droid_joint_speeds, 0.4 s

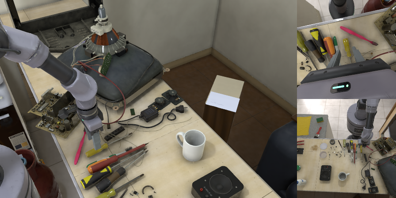R joints -1 26 121 -10 39 -11, 416 5 70, 0 0 -100, -4 100 0, 45. Torso joints 280. Camera 238 -708 925, 37 64 -67, 86 -51 -1

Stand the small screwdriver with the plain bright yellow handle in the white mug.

[-0.01, 0.28, 0.04, 0.10, -0.37, 0.11, 0.59, 0.000]
